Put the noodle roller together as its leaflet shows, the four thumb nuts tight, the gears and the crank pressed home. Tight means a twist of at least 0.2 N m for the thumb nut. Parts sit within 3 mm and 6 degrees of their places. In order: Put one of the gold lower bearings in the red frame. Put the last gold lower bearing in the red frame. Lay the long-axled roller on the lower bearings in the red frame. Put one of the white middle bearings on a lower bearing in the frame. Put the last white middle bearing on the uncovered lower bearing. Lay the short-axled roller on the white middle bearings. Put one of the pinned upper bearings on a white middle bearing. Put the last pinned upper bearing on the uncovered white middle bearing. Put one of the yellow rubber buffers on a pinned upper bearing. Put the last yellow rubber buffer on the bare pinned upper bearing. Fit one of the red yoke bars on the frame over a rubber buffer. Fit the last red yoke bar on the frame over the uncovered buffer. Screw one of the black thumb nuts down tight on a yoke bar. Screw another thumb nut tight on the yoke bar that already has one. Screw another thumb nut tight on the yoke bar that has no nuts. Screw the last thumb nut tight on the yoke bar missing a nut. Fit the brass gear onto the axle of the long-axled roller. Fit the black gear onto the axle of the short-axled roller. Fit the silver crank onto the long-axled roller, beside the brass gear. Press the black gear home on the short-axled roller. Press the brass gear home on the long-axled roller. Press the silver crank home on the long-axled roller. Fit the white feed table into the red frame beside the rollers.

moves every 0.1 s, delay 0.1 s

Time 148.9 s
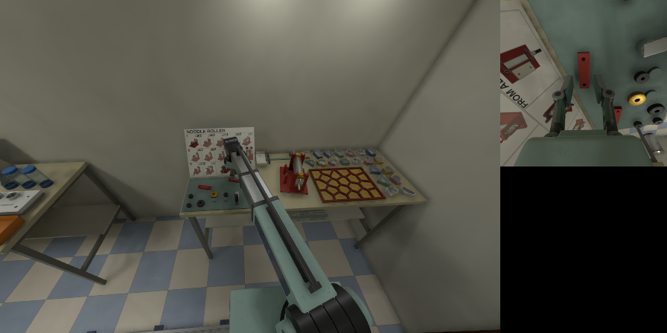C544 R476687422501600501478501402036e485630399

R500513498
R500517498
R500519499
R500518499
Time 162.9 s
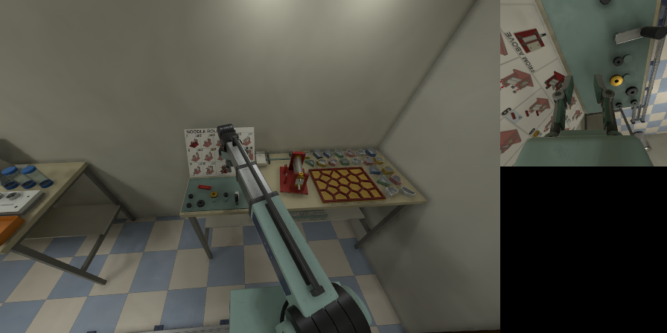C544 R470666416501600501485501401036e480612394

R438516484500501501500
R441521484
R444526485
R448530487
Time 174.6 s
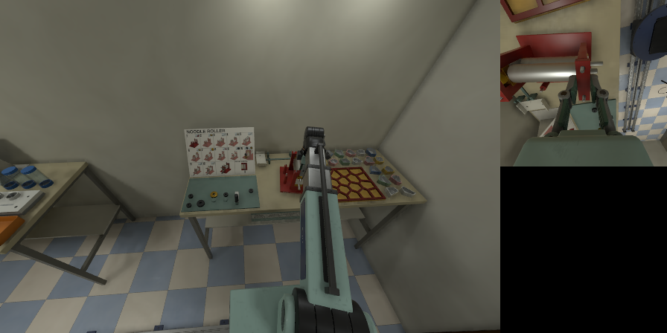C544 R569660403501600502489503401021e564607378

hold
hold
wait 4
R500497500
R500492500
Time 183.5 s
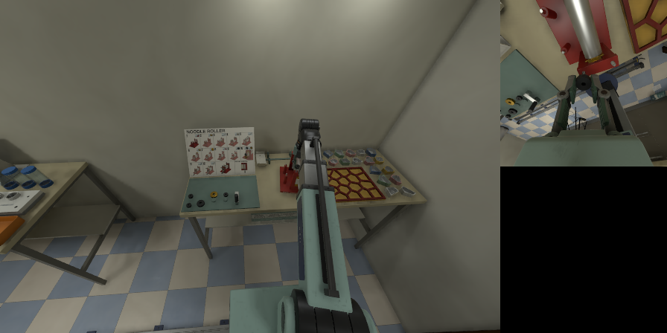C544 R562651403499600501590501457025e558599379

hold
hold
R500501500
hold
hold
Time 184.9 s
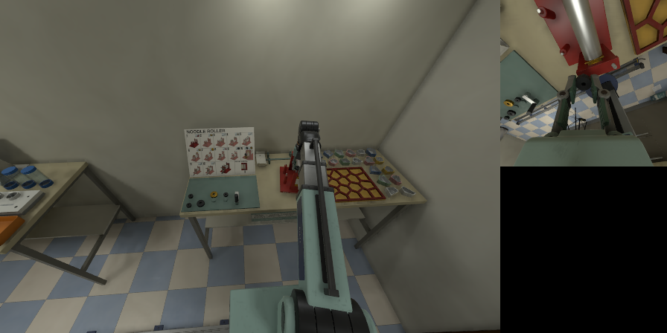C544 R562653403499600501590501457025e558601379

R500503500
R500503500
hold
R500502500
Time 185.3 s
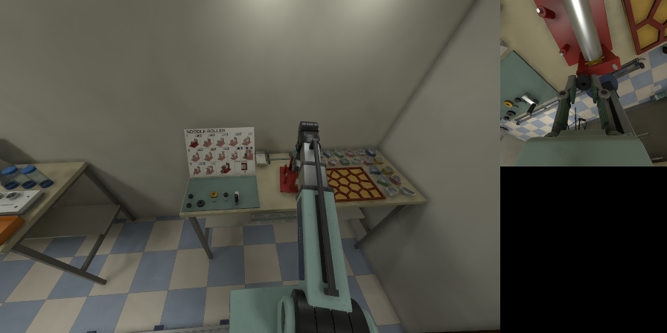C544 R562654403499600501590501457025e558602379

R500502500
hold
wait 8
R500501500
R499501500
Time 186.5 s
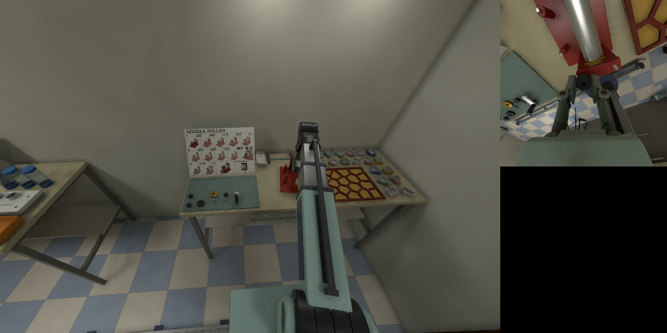C544 R562655403499600501590501457025e558603379

R499502500
hold
R500502499
hold
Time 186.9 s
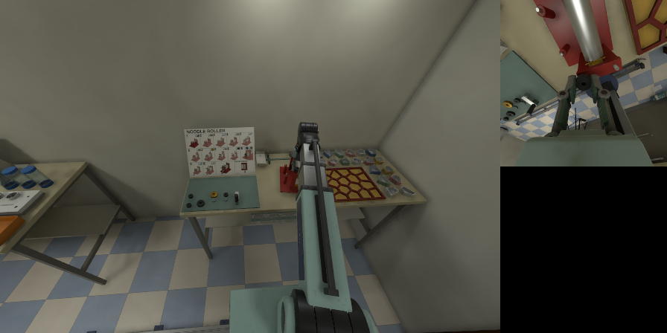C544 R562655403499600501590501457025e558603379

R500502499
hold
hold
R500501500
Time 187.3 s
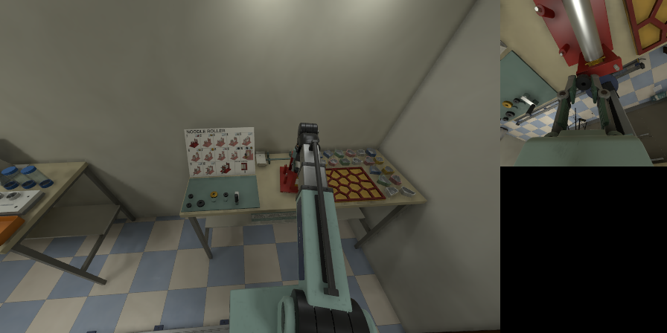C544 R562656403499600501590501457025e558603379

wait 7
R500501500
R500502500
hold
hold
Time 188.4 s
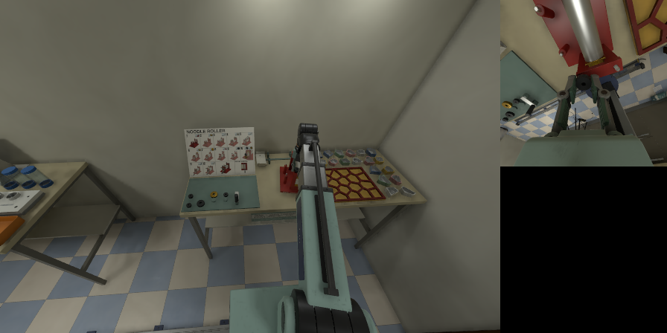C544 R562656403499600501590501457025e558604379

R500502500
hold
R500503500
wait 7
R500503500500510500500
R500503500500521500500
R500503500500538500500
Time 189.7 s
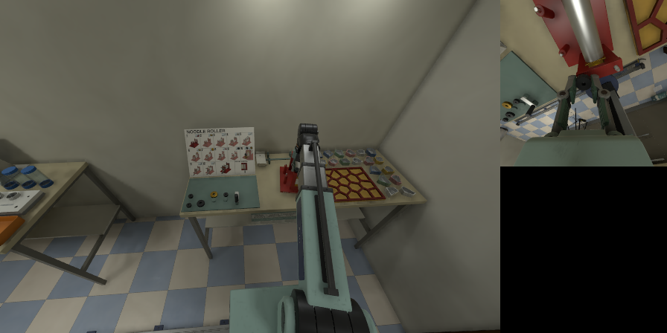C544 R562656403499600501590501456025e558604379

R500503501500550500500
R500503501500559500500
R500503501500563500500
R500503501500565500500
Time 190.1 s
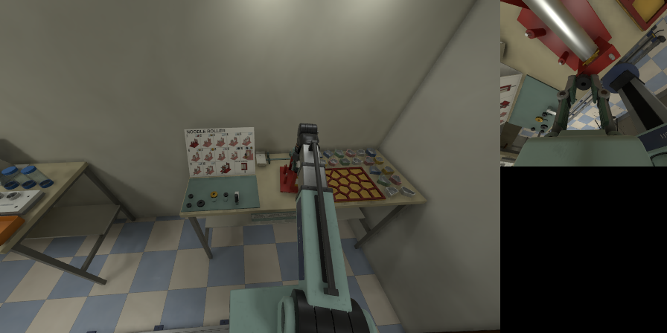C544 R562656403500600501561501421025e558604379

R500503501500566500500
R500503501500566500500
R501502501500566500500
R501502501500566500500
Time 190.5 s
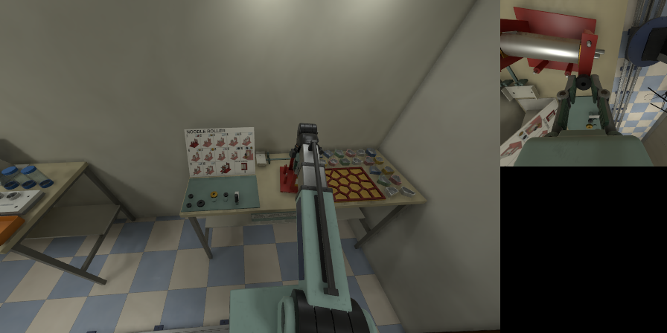C544 R561656404501600501488501401025e558604380

R501502501500566500500
R501502501500566500500
R501502500500566500500
R501502500500566500500
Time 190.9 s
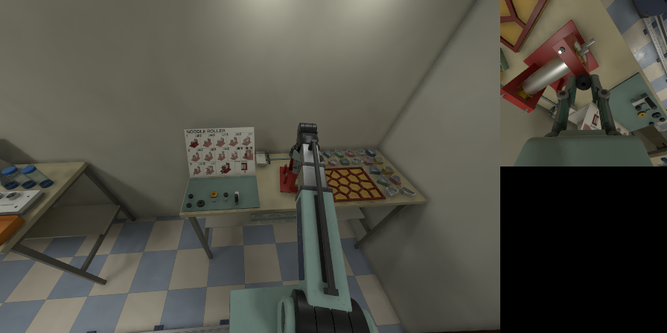C544 R561656404501600501433502426025e558604380

R501502500500564500500
R501502500500556500500
R501502499500545500500
R501502499500529500500
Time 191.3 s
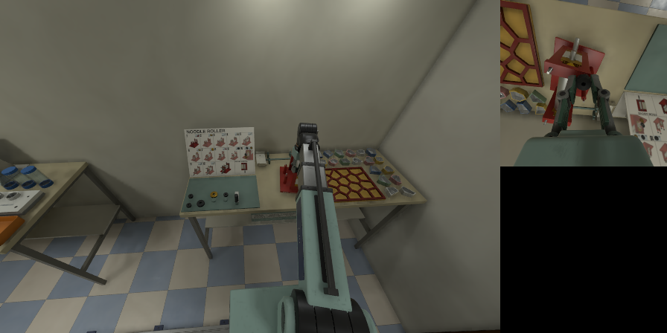C544 R561657405502600500401502484025e558604380

R501502499500516500500
hold
hold
R500502499
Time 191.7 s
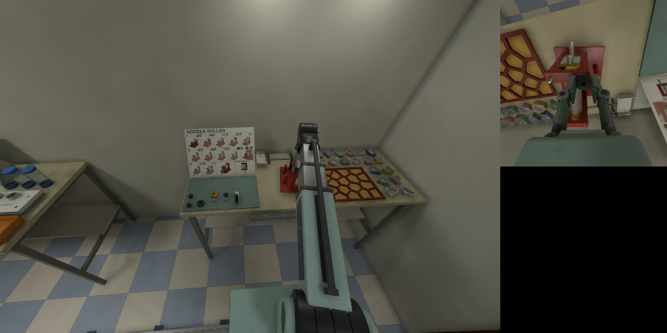C544 R561657405502600500400502509025e558604380

hold
hold
R500502499500510500500
R500502499500522500500
R501502499500540501500
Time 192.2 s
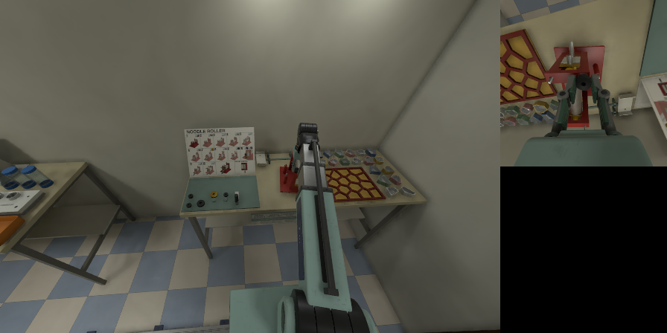C544 R561657405502600500401502511025e558604380

R501502499500553501500
R501502499500562501500
R500502499500567500500
R500502498501568500500
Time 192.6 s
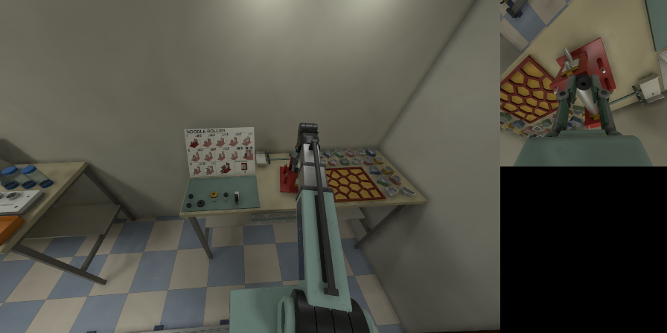C544 R562657405501600499422502562025e559604380

R500502498501569500500
R499502498501569500500
R499502499500569500500
R499502499500569500500
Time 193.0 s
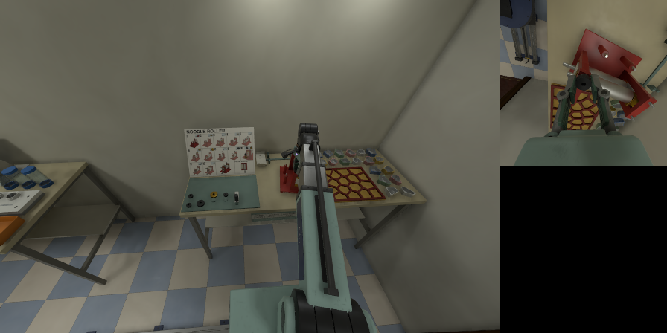C544 R562657405501600499474501597025e559604380

R499502499501569500500
R499502499501569500500
R499502499501569500500
R498502499501569500500
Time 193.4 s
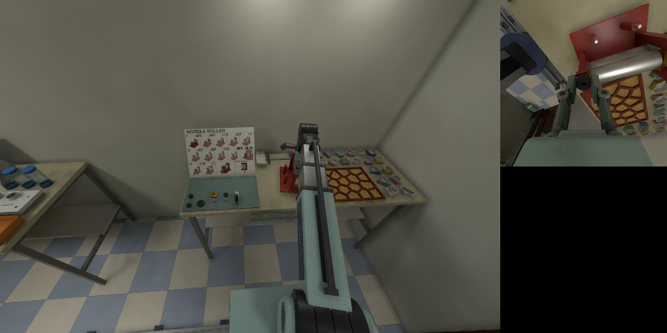C544 R562657404500600499554501584025e559604380

R498502499501568500500
R499502500501559500500
R499502500500547500500
R499502500500530500500
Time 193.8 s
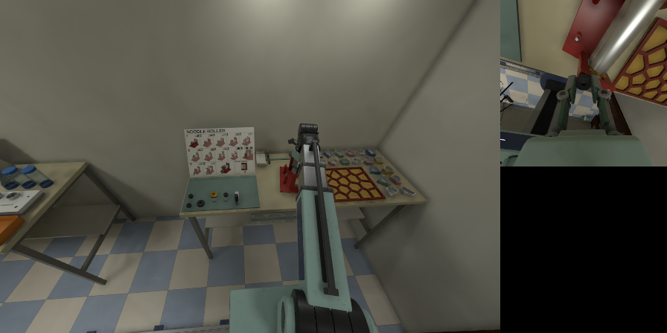C544 R562657404499600499593501537025e558604379

R500502500500517500500
hold
hold
hold
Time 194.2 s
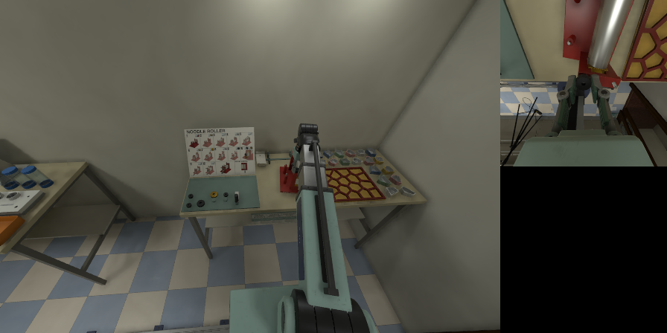C544 R562657403499600500599501512025e559604379

hold
R500502500500500500515
R500502500500500500510
hold
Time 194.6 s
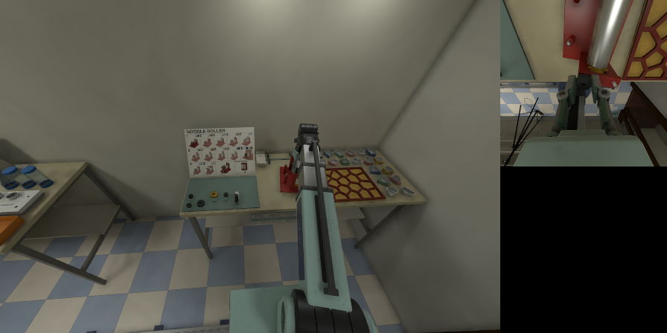C544 R562657403499600500599501511031e559604379

hold
hold
hold
R500500501500498500500
R500500501500489500500
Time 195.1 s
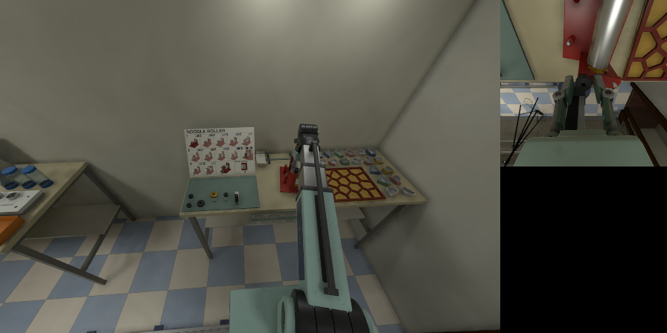C544 R562657403499600500599501511035e558604379

R500500501500477500500
R500500500500460500500
R500500500500445500500
R500499500500435500500
